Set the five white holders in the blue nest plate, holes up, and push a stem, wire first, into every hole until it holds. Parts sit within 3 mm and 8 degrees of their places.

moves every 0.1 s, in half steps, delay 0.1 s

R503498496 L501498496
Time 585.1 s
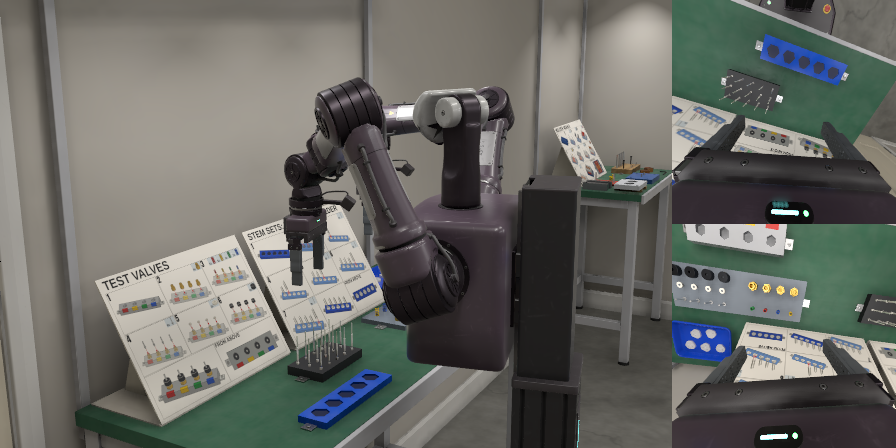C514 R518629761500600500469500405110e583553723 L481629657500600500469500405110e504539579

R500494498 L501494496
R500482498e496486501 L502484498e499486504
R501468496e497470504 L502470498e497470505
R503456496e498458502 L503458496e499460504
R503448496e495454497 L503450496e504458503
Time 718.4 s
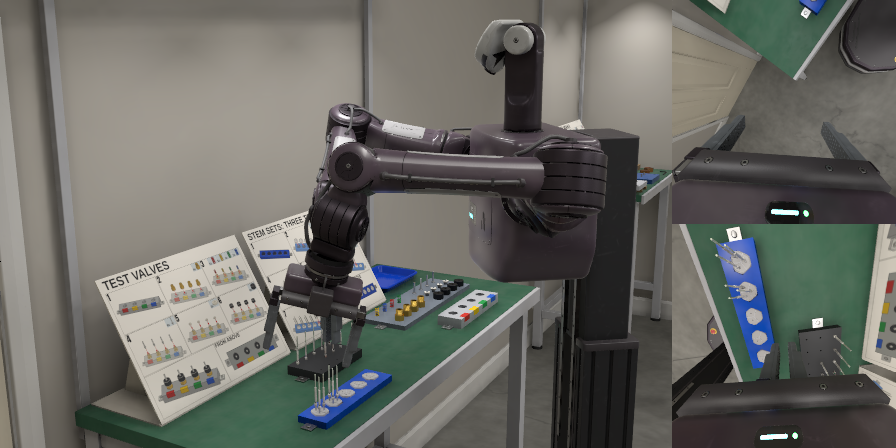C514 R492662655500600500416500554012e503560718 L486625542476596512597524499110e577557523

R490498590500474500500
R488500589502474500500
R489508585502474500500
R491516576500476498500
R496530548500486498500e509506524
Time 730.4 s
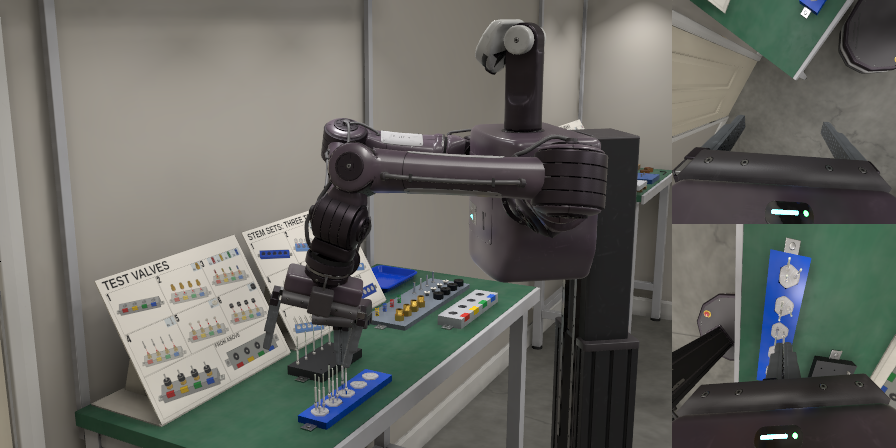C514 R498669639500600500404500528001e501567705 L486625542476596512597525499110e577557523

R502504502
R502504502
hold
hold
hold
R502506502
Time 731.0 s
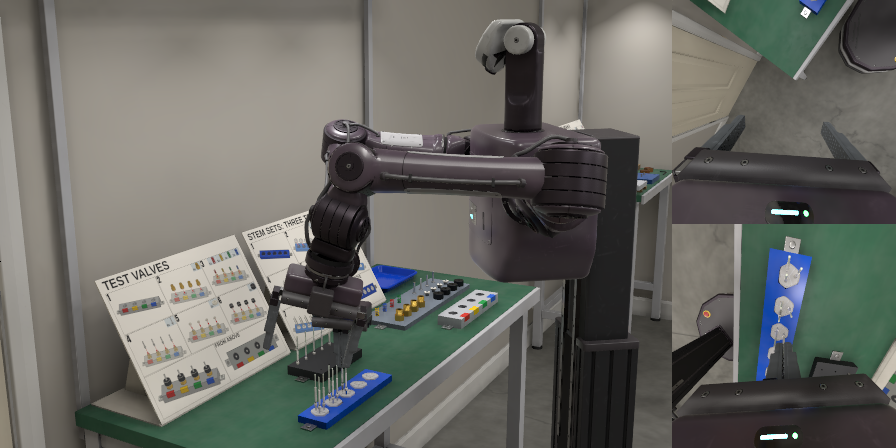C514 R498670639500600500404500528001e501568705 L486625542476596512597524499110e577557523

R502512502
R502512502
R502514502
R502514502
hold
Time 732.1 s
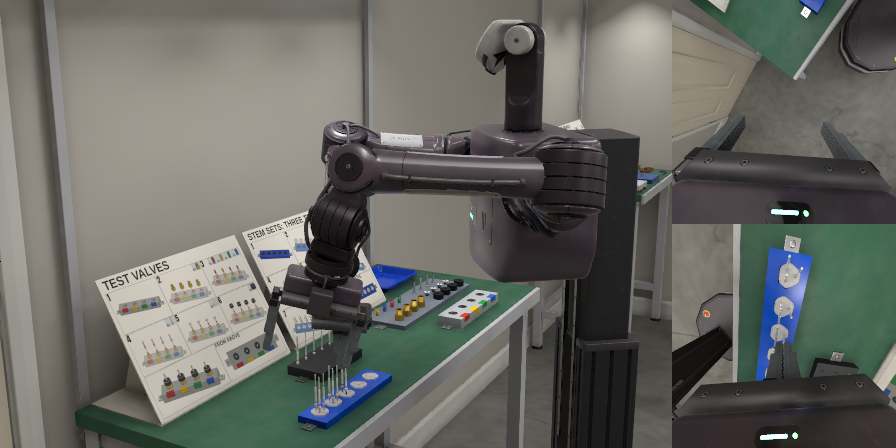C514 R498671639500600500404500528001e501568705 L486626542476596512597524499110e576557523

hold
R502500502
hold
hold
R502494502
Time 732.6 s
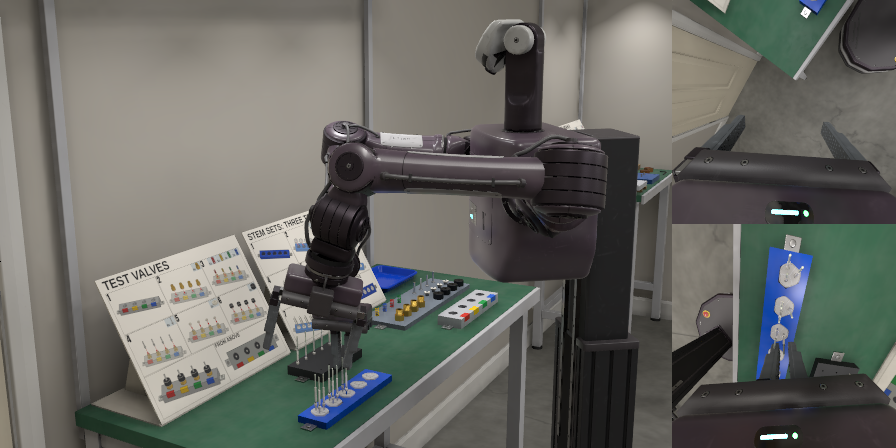C514 R498671639500600500404500528012e501568705 L486625542476596512597525499110e577557523

R502480502
R501466506500502500500
R505462526500510500500
R507464546500520500500
R508478569500526500500
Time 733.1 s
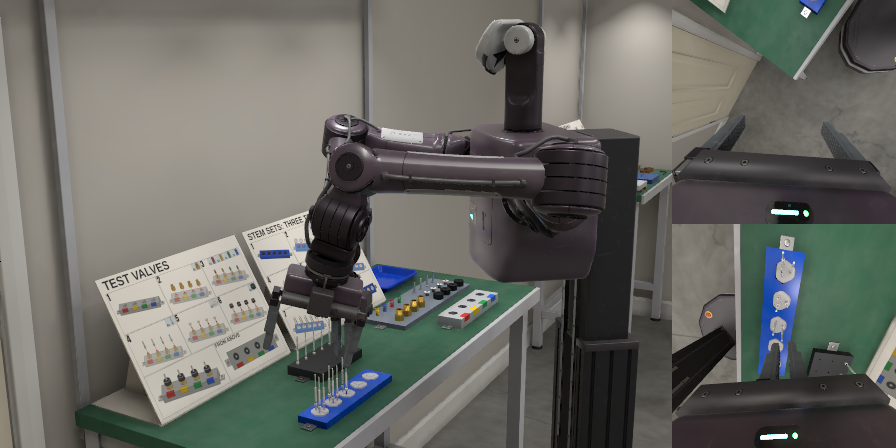C514 R499664642500600500406500533012e501565708 L486625542476596512597525499110e577557523

R510494584500526500500
R509500586500526500500e516498575
R509500586500526500500e521496576
R511500586500526500500
R509500586500526500500
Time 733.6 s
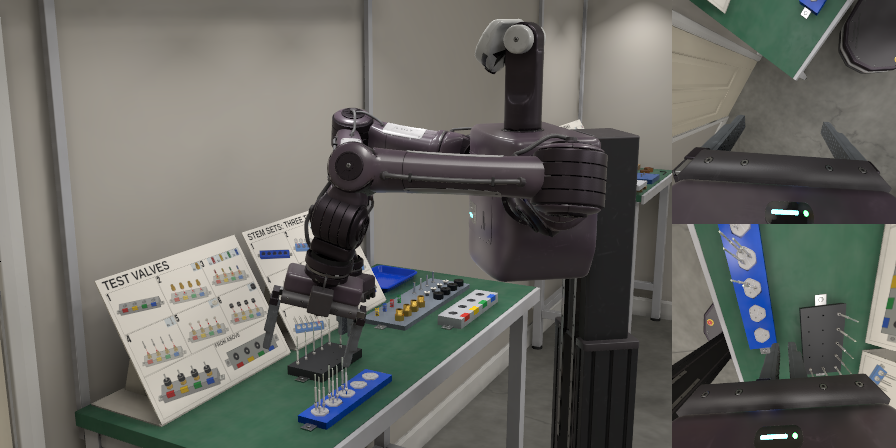C514 R501662665500600500417500556012e506564730 L486625542476596512597524499110e577556523

R509498586500526498500
R510500584500526500500
R510508584500526500500
R511516578500524500500
R506530550500514500500
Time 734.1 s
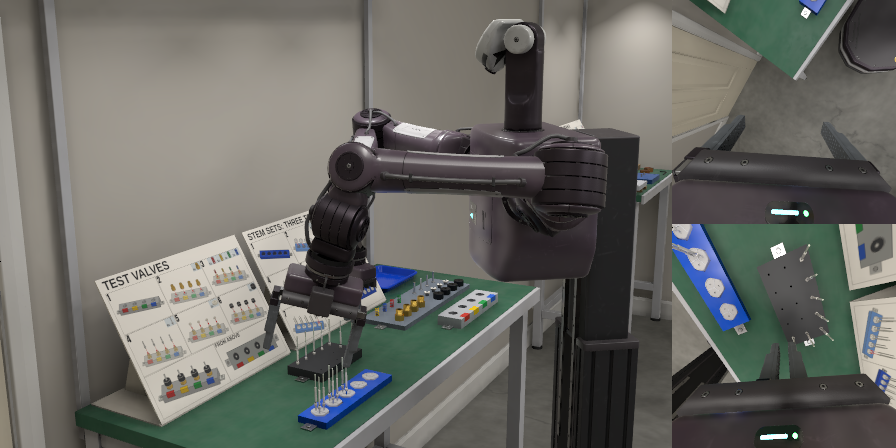C514 R503663688500600500434500575012e518566752 L486625542476596512597525499110e577556523

R502540519e501514504
R501536504e490508490
R500522500502500500500
R502510500
hold
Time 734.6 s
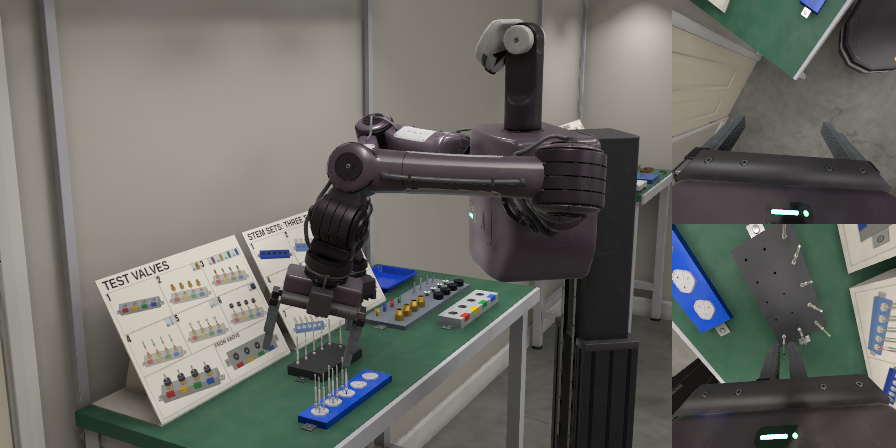C514 R503671692500600500437500578012e520570756 L486625542476596512597524499110e577556523

hold
R502498500500500500488
hold
hold
R502500502
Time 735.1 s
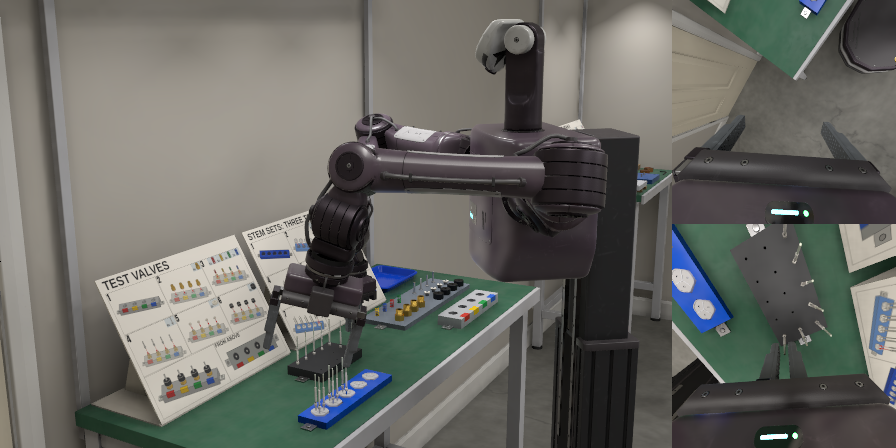C514 R503672692500600500437500578012e520570756 L486625542476596512597525499110e577557523

hold
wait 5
R504500501
hold
hold
R504484501
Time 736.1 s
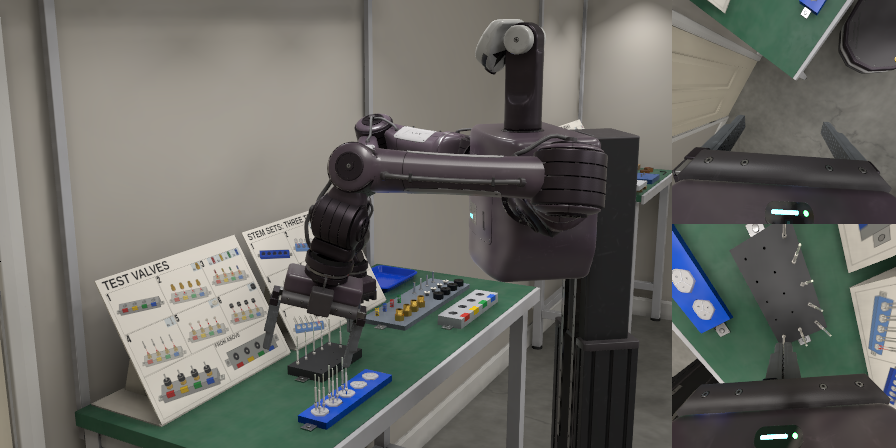C514 R503672692500600500437499578001e520570756 L486625542476596512597524499110e577557523

R503468496
R503458476
R501456453
R501472435
R499490424
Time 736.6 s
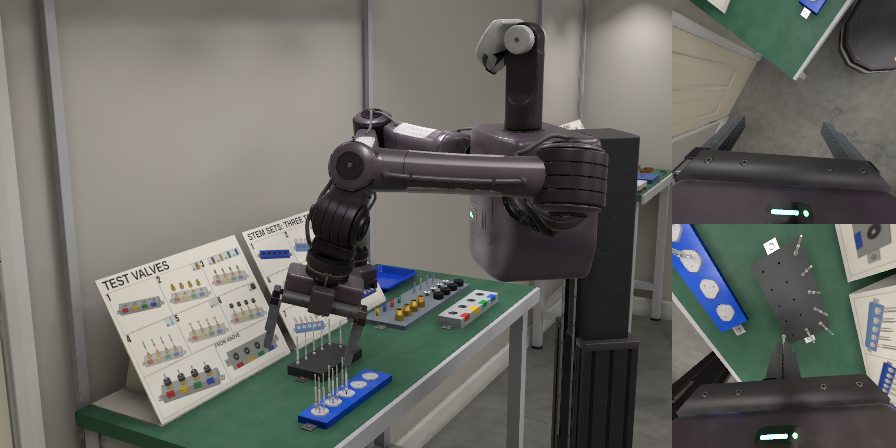C514 R504663685500600500437500578001e518566753 L486625542476596512597525499110e577557523

R500498420
R502498421e459498420
R502498421e465496421
R502498421e471500423
R500498420e475504420
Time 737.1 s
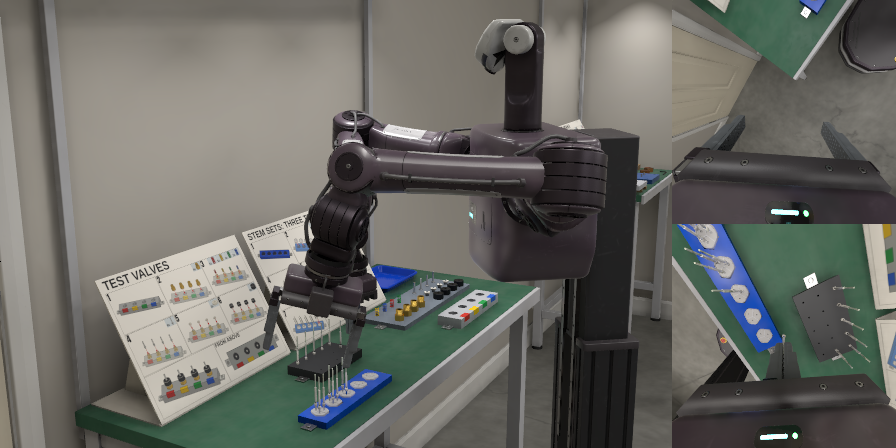C514 R503662662500600501437500578001e506565732 L486625542476596512597524499110e577556523

R499500422e481502421
R499502422e488488416
R501504427e494486419
R500514447e495504442
R501526474e497516467
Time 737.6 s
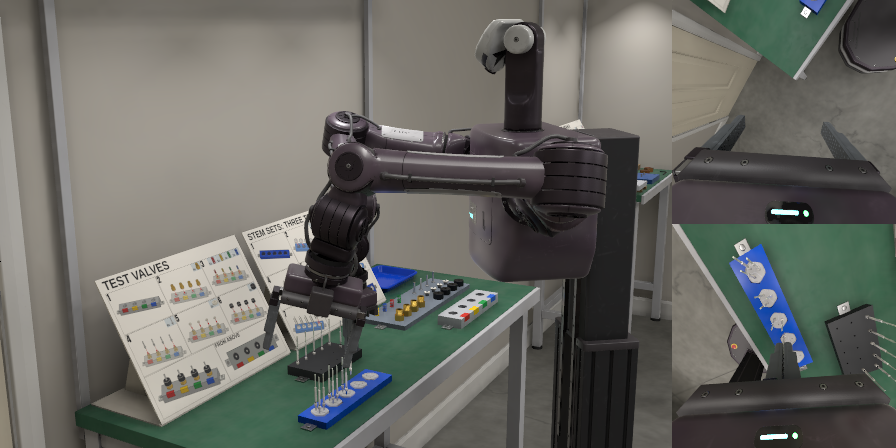C514 R503663640500600501437500578001e501563709 L486625542476596512597525499110e577556523

R502524492
R502514500
R502506502
hold
hold
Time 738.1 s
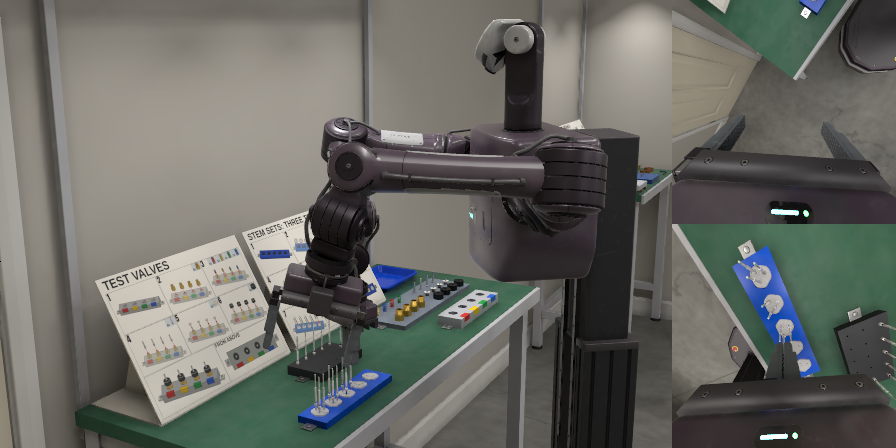C514 R503668638500600500437500578001e501566704 L486625542476596512597524499110e577556523

hold
hold
hold
R499498504
hold
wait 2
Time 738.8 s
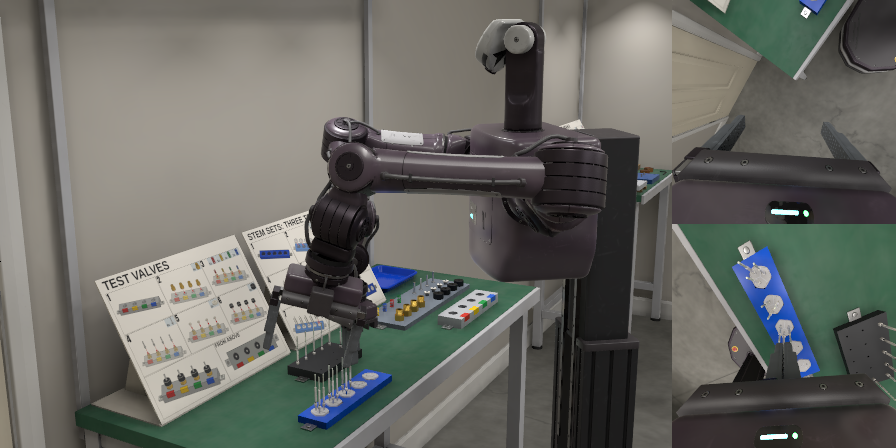C514 R502668638500600500437500578001e501566705 L486625542476596512597524499110e577556523

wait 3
R502500502
R502502502
R502504502
R502504502
R502504502
R502504502
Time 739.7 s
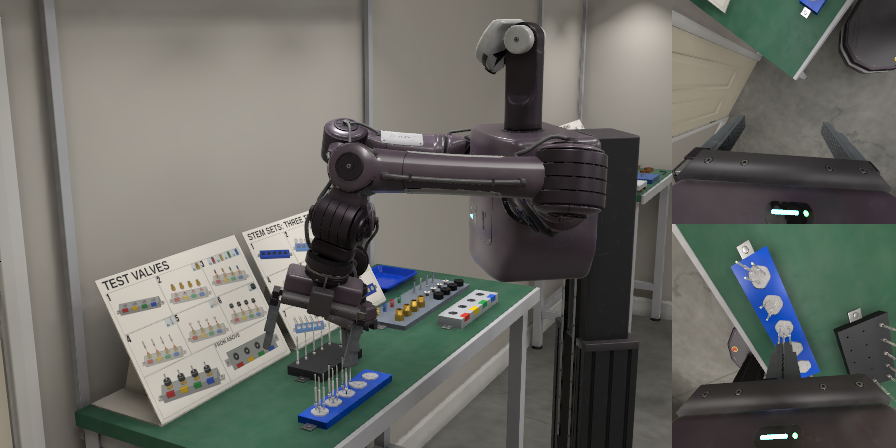C514 R502669638500600500437500578001e501567704 L486625542476596512597524499110e577556523

hold
hold
hold
R504506503
R502512502
R502512502
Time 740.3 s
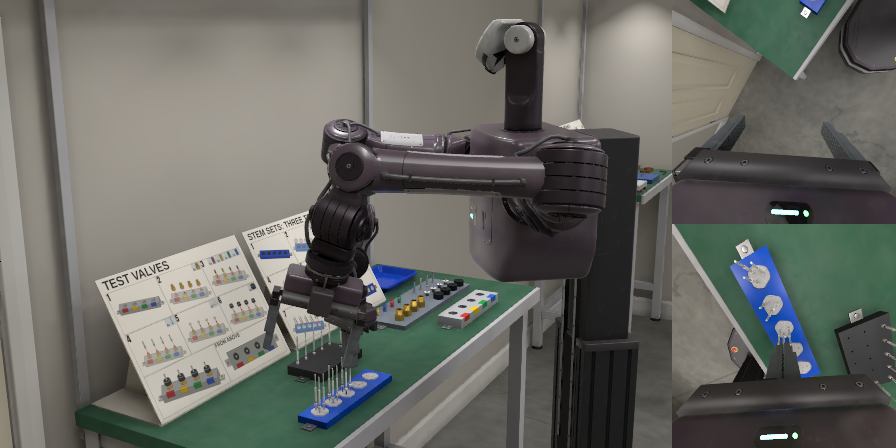C514 R502670638500600500437500578001e501568704 L486625542476596512597525499110e577556523

R502514502
R502514502
hold
hold
R502506502500500500510
R502500502500500500511
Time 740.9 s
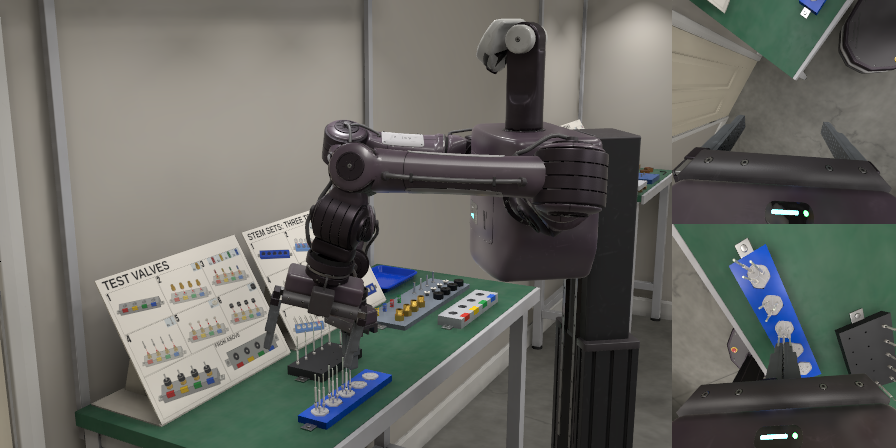C514 R502671638500600501437500578001e501568704 L486625542476596512597525499110e576556523

hold
hold
hold
R504494503
R504480503
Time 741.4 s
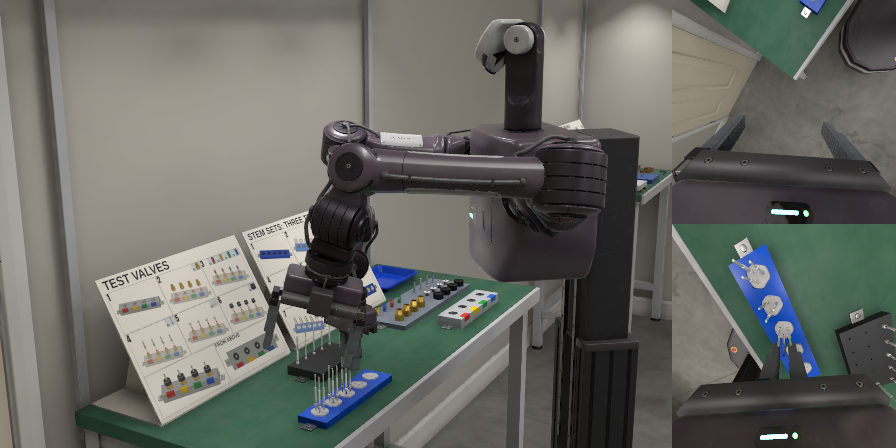C514 R502671638500600501437500578012e501568704 L486625542476596512597525499110e577556523

R501466506498498500500
R499462524498488500500
R496464548500478500500
R493478574500476500500
R492492592500474500500
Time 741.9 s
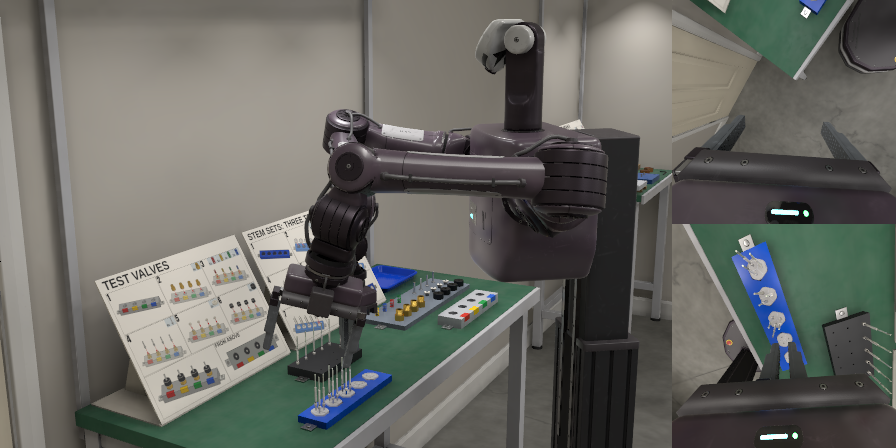C514 R502662645500600500429500570012e502563711 L486625542476596512597525499110e577556523

R491500596500474500500e521484580
R493500596500474500500
R493498595500474500500
R491498594500474500500
R491500596502474500500
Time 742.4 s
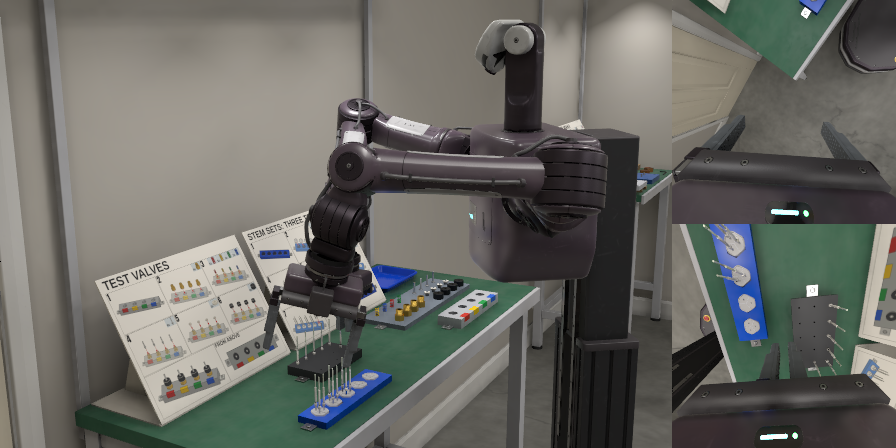C514 R499662669500600499415500552012e509559735 L486625542476596512597525499110e577557523

R493502596502474500500
R492508590500474500500
R494516578500476500500e540526557
R496530548500486500500e520540535
R500540520e500540510
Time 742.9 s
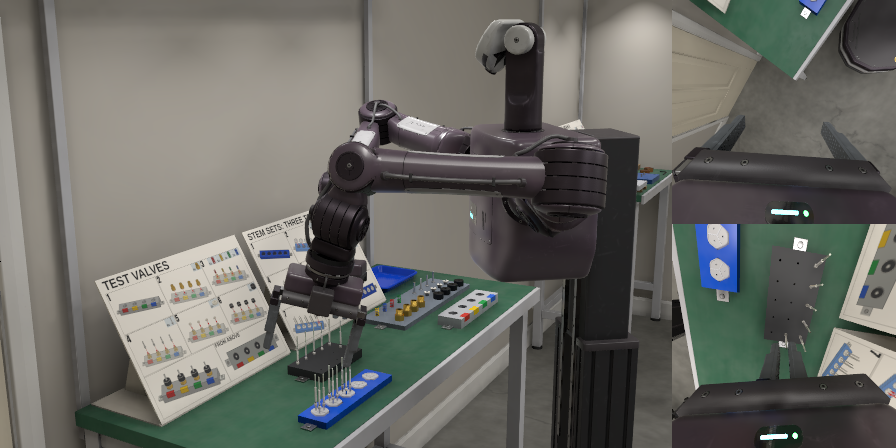C514 R497665695500600500404500528012e522562756 L486625542476596512597525499110e577557523

R501534504e492528498
R500522500
R502510500
hold
hold
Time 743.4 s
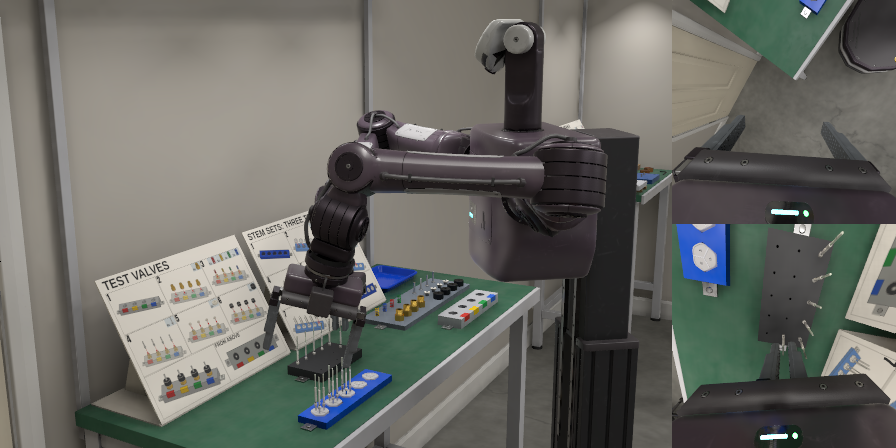C514 R496672696500600500404500528012e522568757 L486625542476596512597524499110e577556523

R502498500500500500488
hold
hold
R502500502
R502500502
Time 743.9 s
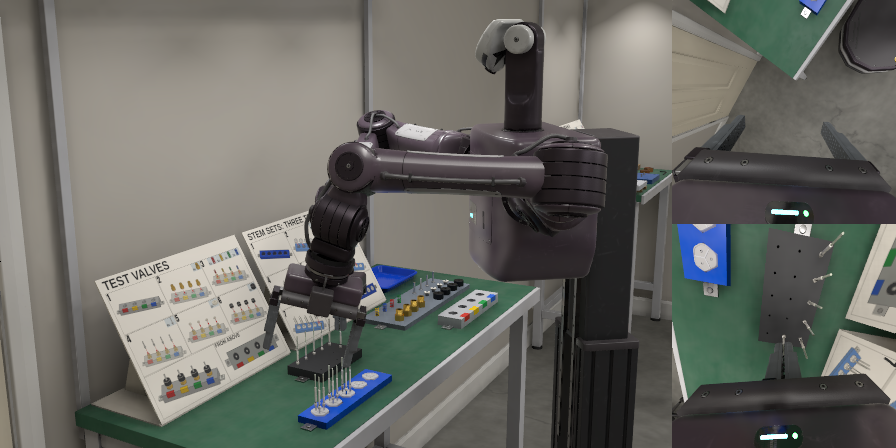C514 R496672696500600500404500528001e521568757 L486625542476596512597524499110e577556523

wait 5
R502500500
hold
R502502500
hold
hold
R502484500
R503468496
R506458479
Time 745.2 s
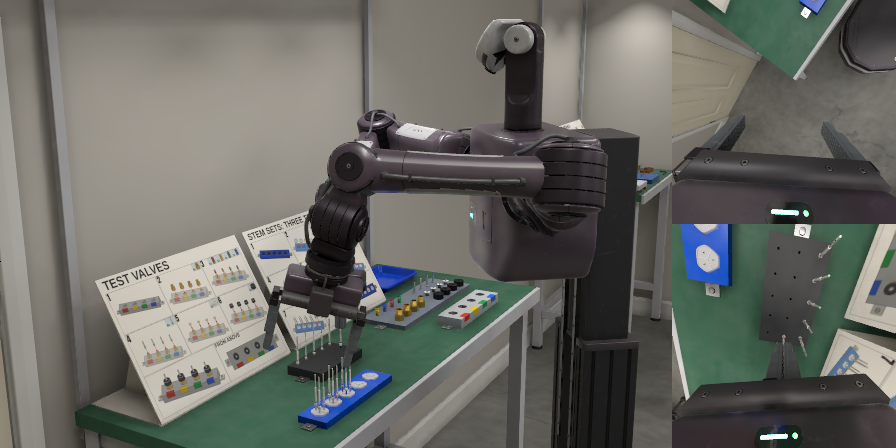C514 R496669696500600500404500528001e522567757 L486625542476596512597524499110e577556523

R513458456
R516472430
R518490410
R520498402e444492411
R522498402
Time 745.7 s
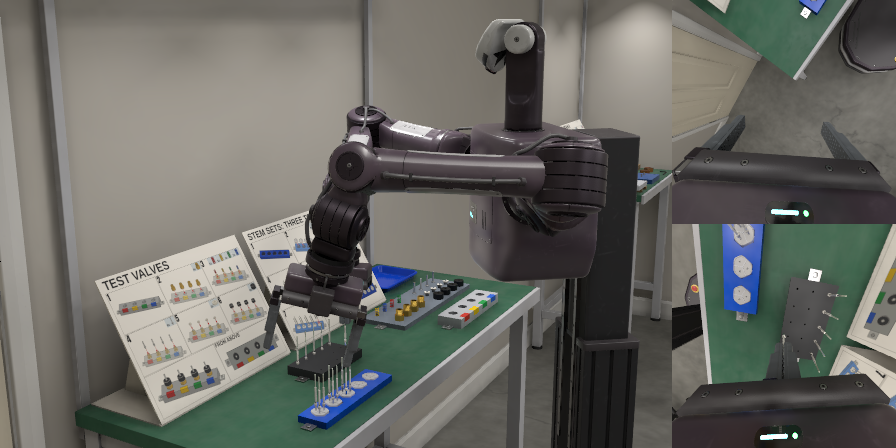C514 R500662678500600500404500528001e514564747 L486625542476596512597525499110e577556523

R521498404
R523500407
R521500415
R517504424
R513516447
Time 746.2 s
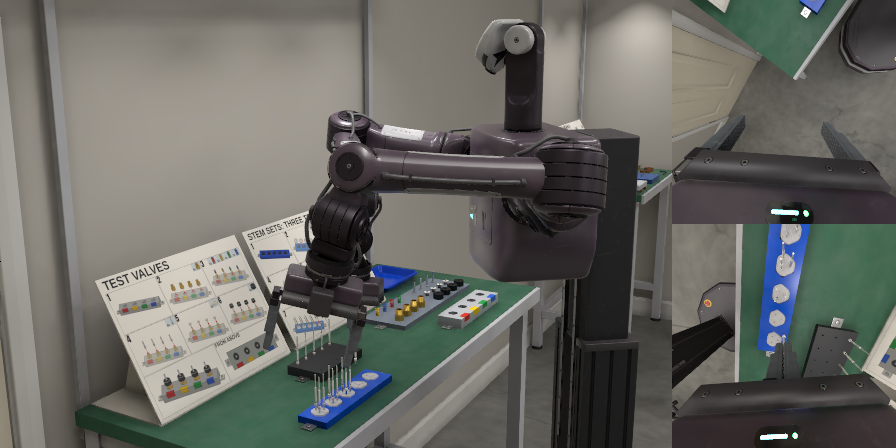C514 R505663652500600500404500528001e503564722 L486625542476596512597525499110e577557523

R506526473
R504524493
R502514502
hold
hold
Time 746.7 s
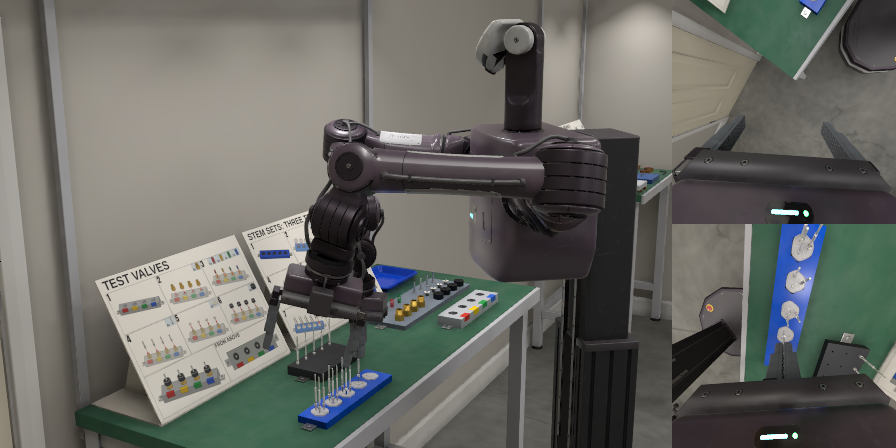C514 R506668646500600500404500528001e501568713 L486625542476596512597524499110e577556523

R502500500
hold
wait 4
R502500500
R500502500
R500504500
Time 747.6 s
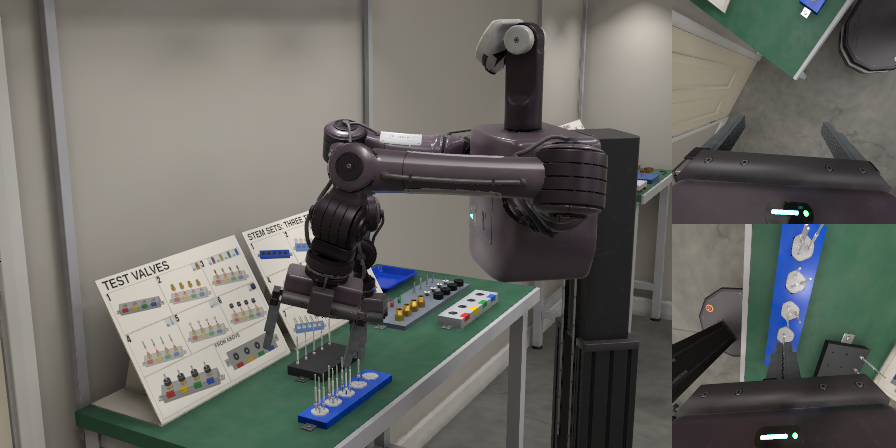C514 R506668646500600500404500528001e501568713 L486625542476596512597525499110e577557523

R502504500
R502504502
R502504502
hold
hold
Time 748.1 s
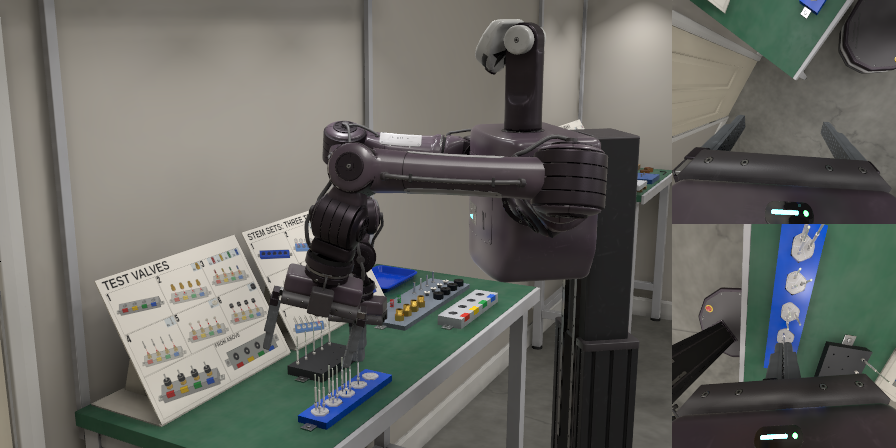C514 R506670646500600500404500528001e501569713 L486625542476596512597524499110e577557523

hold
R502504502
R502512502
R502512502
R502514502
R502514502
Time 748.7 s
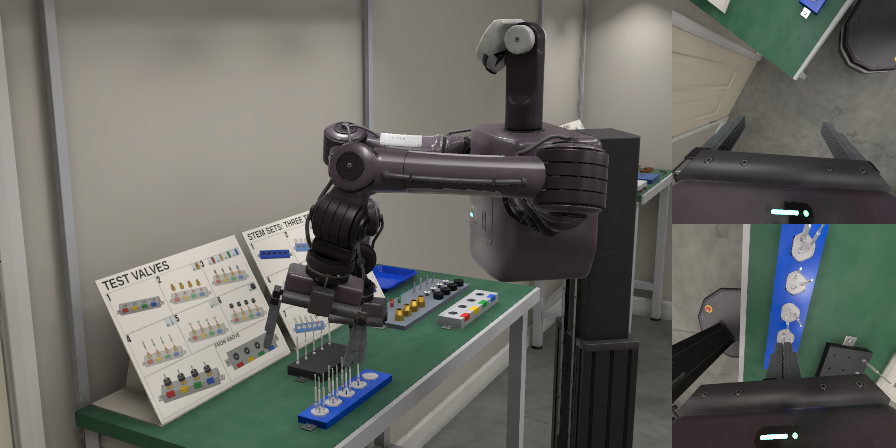C514 R506671646500600500404500528001e501570712 L486625542476596512597525499110e577556523

hold
hold
R502506502500500500510
R502500502500500500511
hold
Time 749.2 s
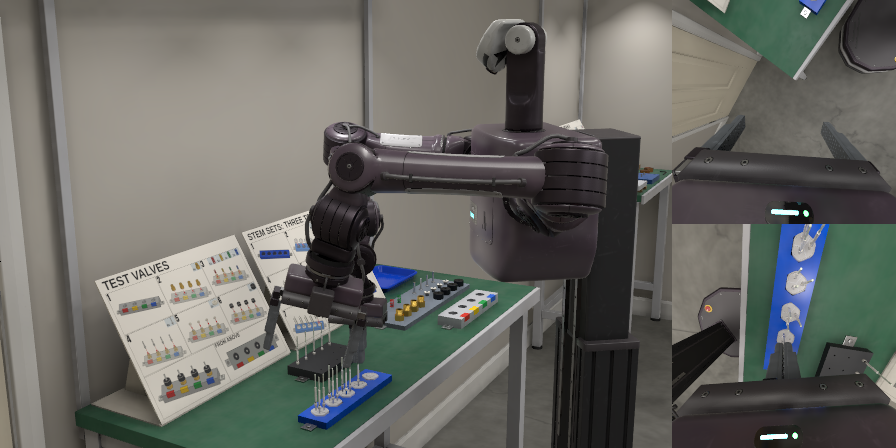C514 R506671645500600500404500528001e501570712 L486625542476596512597525499110e576556523

hold
hold
hold
hold
R502494502
R502480502e502482498
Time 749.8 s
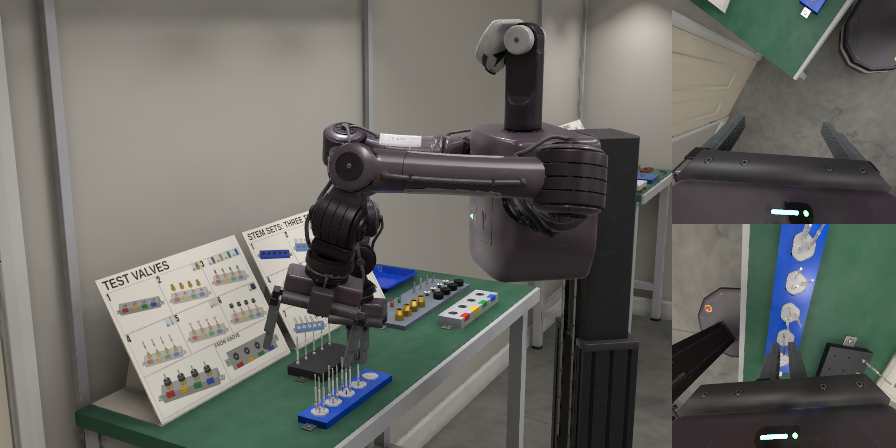C514 R506671645500600500404500528012e501570712 L486625542476596512597525499110e577557523

R499466504
R484462517
R467466532
R452480545
R443494552
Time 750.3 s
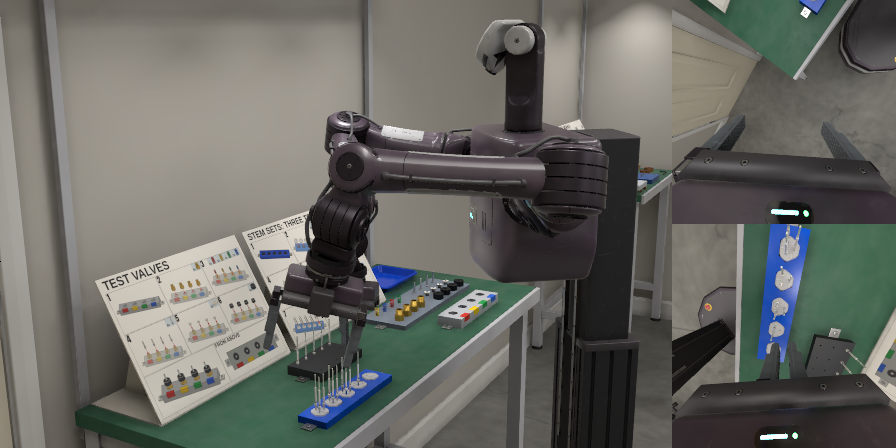C514 R502663649500600500404500528012e502564717 L486625542476596512597525499110e577557523

R440500553
R441500551
R441500551
R441500551
R441506551
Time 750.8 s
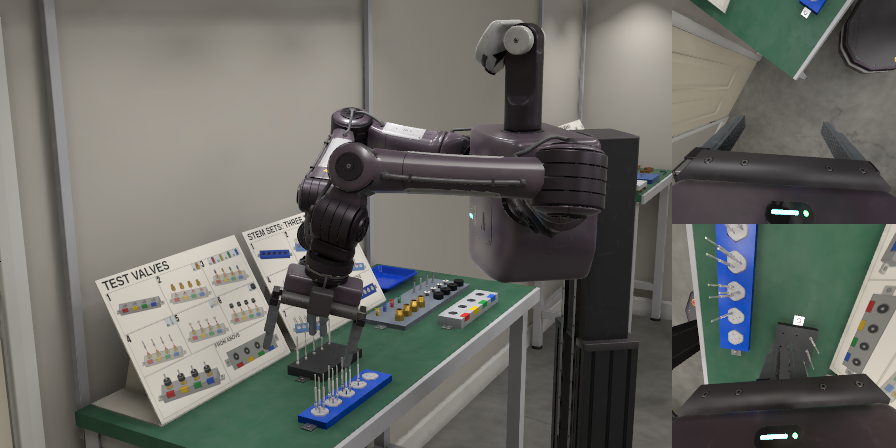C514 R483662664500600500404500528012e505563728 L486625542476596512597525499110e577557523

R446516546
R469530531
R489540514
R499534504
R502522502
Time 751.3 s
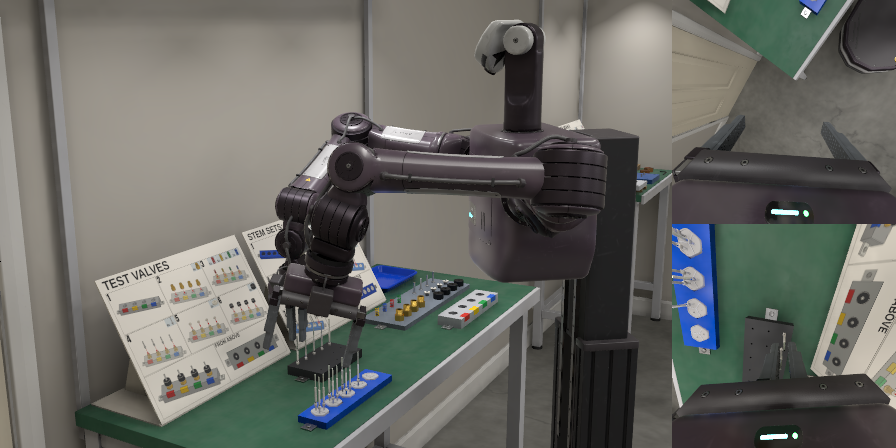C514 R474670673500600500404500528012e506566731 L486625542476596512597524499110e577557523

R502510500
hold
hold
R502498502500500500488
hold
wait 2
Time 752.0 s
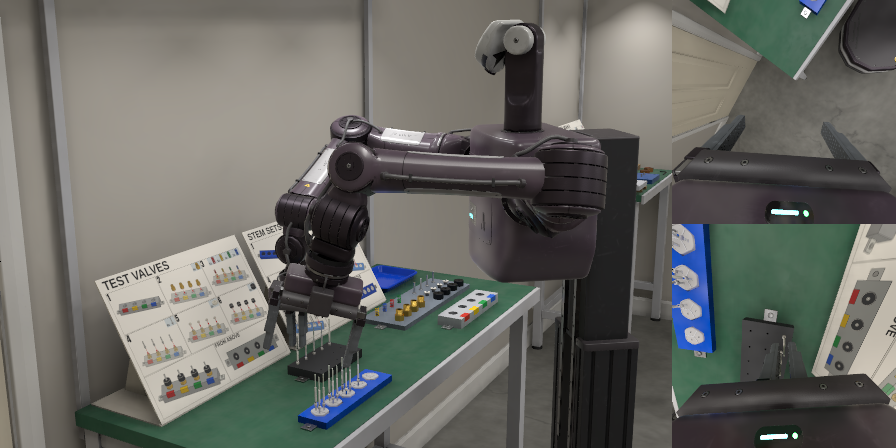C514 R474672672500600500404500528012e505568730 L486625542476596512597525499110e577557523

hold
hold
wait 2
R504482503
R506466499
R521458488e503474496
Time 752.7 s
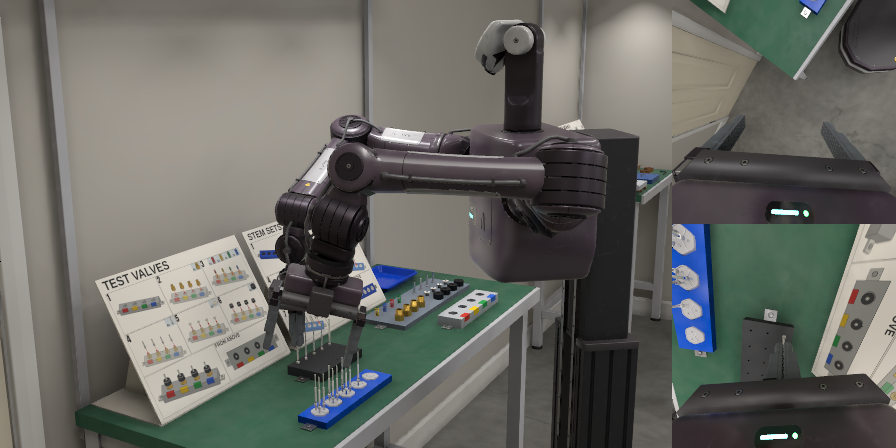C514 R474671672500600500404500528001e505567731 L486625542476596512597524499110e577557523

R540458475
R557472459
R572488447
R577498444
R577500444
